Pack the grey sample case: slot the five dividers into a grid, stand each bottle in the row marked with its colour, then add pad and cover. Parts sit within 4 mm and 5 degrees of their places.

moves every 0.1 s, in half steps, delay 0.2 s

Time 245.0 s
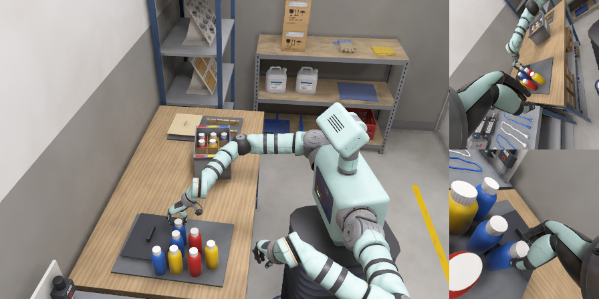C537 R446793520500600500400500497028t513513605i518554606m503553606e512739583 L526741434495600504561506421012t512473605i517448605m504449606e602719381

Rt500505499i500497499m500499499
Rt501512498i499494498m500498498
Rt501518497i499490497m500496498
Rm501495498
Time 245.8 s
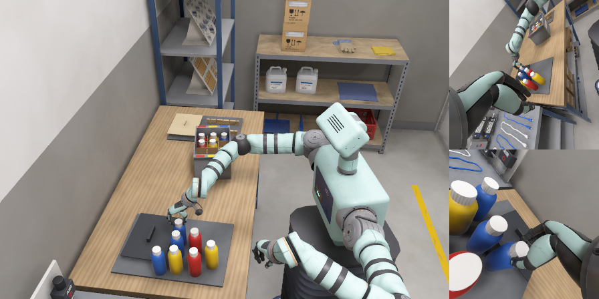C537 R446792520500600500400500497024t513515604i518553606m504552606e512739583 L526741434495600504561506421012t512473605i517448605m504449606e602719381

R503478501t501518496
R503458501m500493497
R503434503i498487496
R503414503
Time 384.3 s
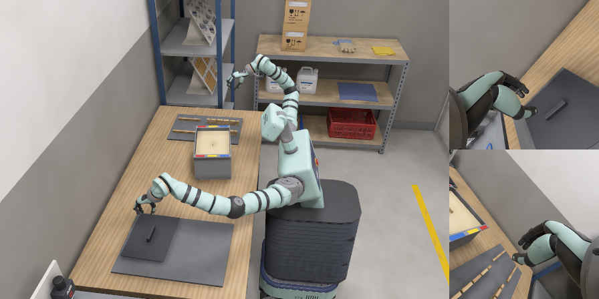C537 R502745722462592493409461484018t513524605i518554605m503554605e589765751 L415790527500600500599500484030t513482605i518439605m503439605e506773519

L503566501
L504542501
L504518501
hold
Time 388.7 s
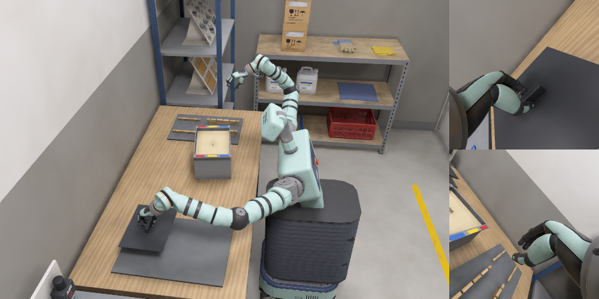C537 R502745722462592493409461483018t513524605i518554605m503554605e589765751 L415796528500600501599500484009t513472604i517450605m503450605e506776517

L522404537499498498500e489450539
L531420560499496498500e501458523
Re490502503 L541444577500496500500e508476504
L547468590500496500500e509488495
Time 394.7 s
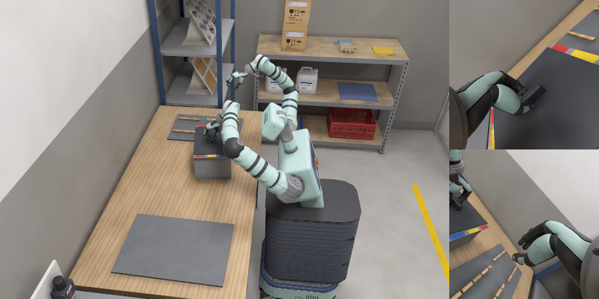C537 R502746722462592492409461483018t513524605i518554605m503554605e588765751 L476781655500600503600500501009t512472604i517450605m503450605e505741578

L503496497t500489497i500507498m501503499
Lt500496499i500502499m500501499
Lt500501500i500499500m500499500
Lt500501500i500499500
Lt500502500i500498500m500498500
Lt500502500i500498500m500497500
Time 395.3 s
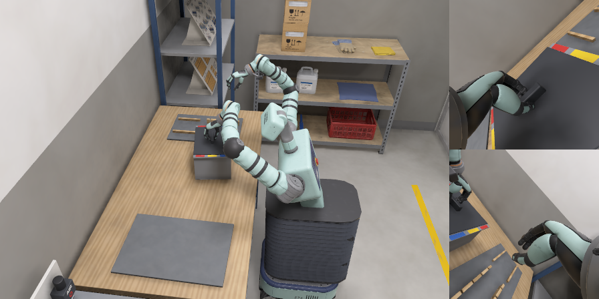C537 R502746722462592492409461483018t513524605i518554605m503554605e588765751 L476781655500600503600500501014t512474604i517448605m503448605e505741578

Lt500505500i500495500m500494500
Lt500507500i500493500m500492500
Li500494500
hold
hold
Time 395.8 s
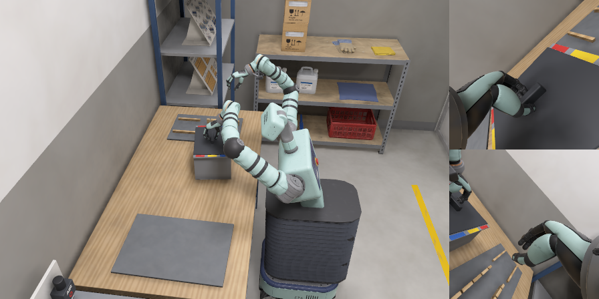C537 R502746722462592492409461483018t513524605i518554605m503554605e588765751 L476781655500600503600500501025t512479604i517442605m503441605e505741578

hold
hold
Li501499500
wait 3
L501482497
L503464497
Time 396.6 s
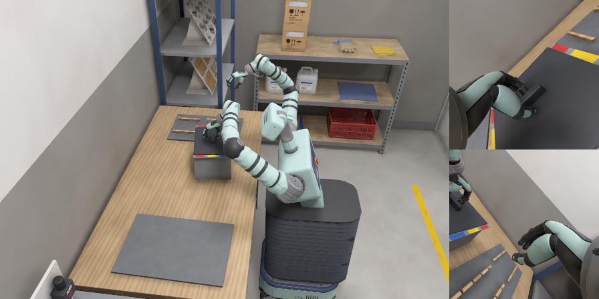C537 R502746722462592492409461483018t513524605i518554605m503554605e588765751 L476780655500600503600500501030t512481604i518439605m503439605e505741578

L506448498e509492508
L511438496t501503500i500498500m501498500
L527428494t501509500i500492500m501492500
L542422493t500514500i500487500m500487500
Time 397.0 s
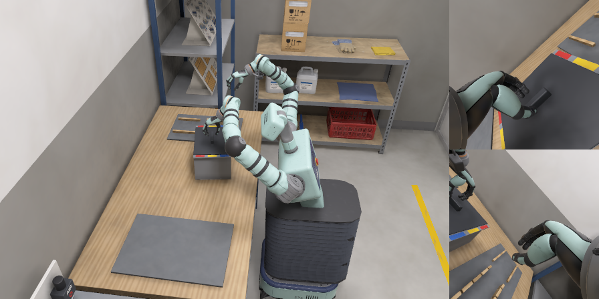C537 R502746722462592492409461483018t513524605i518554605m503554605e588765751 L478769655500600503600500501032t513483604i518438605m503438605e507738579

L552424492t500513500i500488500m500488500e531472507
L556432491t500508500e525480507
L544448493
L530464495
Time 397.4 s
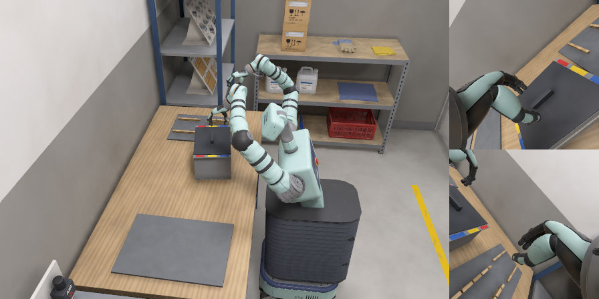C537 R502746722462592492409461483018t513524605i518554605m503554605e588765751 L489754653500600504600500501059t513496605i518425605m504425605e515731579

L515480495
L507492496
hold
L501498497
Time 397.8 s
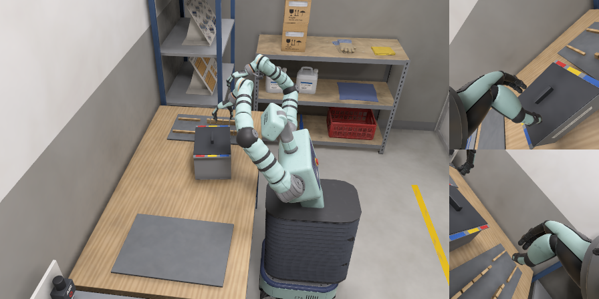C537 R502746722462592492409461483018t513524605i518554605m503554605e588765751 L491750653500600504600500501060t513497605i518425605m504425605e518729580

hold
hold
hold
hold
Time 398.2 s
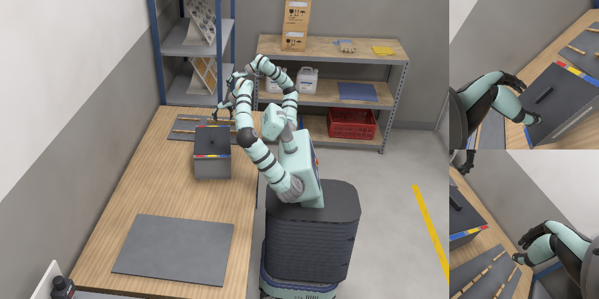C537 R502746722462592492409461483018t513524605i518554605m503554605e588765751 L491751653500600503600500501060t513497605i518425605m504425605e518729580

hold
hold
hold
hold
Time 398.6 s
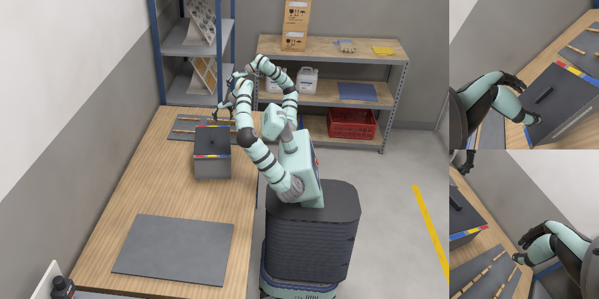C537 R502746722462592492409461483018t513524605i518554605m503554605e588765751 L491751653500600503600500501060t513497605i518425605m504425605e518729580

done
